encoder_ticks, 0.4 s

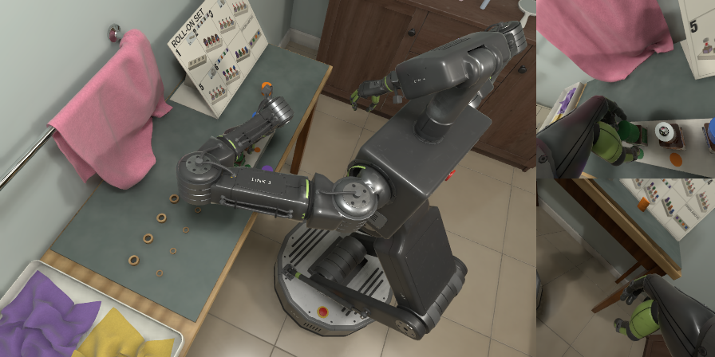R joints 31 91 -80 113 -119 9 -172, 317 -382 716, 0 0 -100, 87 49 0, 33, tips 15 23 124, 23 71 125, 6 71 125, -10 41 66, -21 39 60. L joints 93 39 -103 126 60 -106 135, 416 185 889, 0 -1 -100, -66 -76 1, 34, tips 15 -13 125, 15 -80 125, 6 -44 74, -10 -40 66, -21 -39 60. Torso joints 372. Base. Camera -45 611 1836, 31 -39 -87, -71 -70 6
2404,3088,1137,3337,690,2146,91,33,15,23,124,23,71,125,6,71,125,-10,41,66,-21,39,60,3108,2493,873,3476,2726,845,3578,34,15,-13,125,15,-80,125,6,-44,74,-10,-40,66,-21,-39,60,372,0,0,2048

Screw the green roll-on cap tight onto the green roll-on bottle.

2405,3091,1138,3340,695,2148,86,33,15,23,124,24,70,125,6,71,126,-10,41,65,-21,39,59,3118,2494,869,3478,2734,848,3579,23,15,-20,125,15,-72,125,6,-44,74,-10,-40,65,-21,-39,60,371,0,0,2048
